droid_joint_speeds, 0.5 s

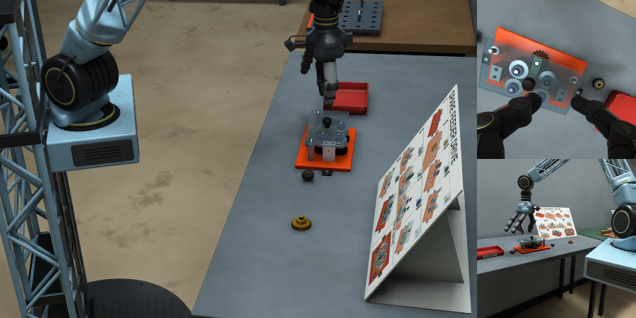R joints 42 32 55 111 -33 53 -59, 653 3 137, 1 0 -100, 4 100 0, 40, tips 0 -33 175, 30 125 157, 0 30 178, -30 124 157. Torso joints 472. Camera 207 -1664 949, 11 86 -50, 99 -16 -5

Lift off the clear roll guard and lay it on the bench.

[0.08, -0.08, -0.12, 0.03, 0.12, -0.06, 0.29, 0.74, 0.000, 0.000, 0.000, 0.000, 0.000, 0.000, 0.000, 0.000, 0.000, 0.000, 0.000, 0.000, 0.000]
